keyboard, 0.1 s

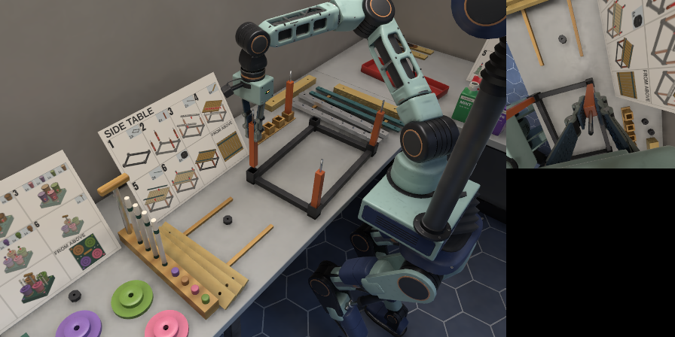R 0 690 921, 1 100 0, -77 0 63, 19. Base. Camera 880, 0 67 74, 100 0 0

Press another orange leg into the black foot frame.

> a1 f2 s1 x19
